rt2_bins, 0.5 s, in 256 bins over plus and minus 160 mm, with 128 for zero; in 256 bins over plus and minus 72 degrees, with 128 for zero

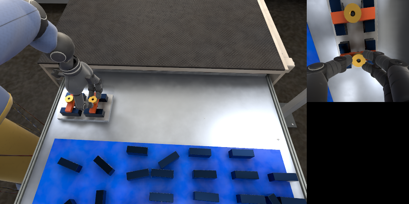R 528 203 83, 1 1 -100, 4 100 1, 21, tips 0 -23 176, 15 20 177, -15 20 177. Base. Camera 848 -98 670, -12 49 -86, 98 20 -3

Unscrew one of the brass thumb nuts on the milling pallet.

0 128 128 129 127 128 223 245 128 129 128 128 127 128 128 127 127 128 128 128
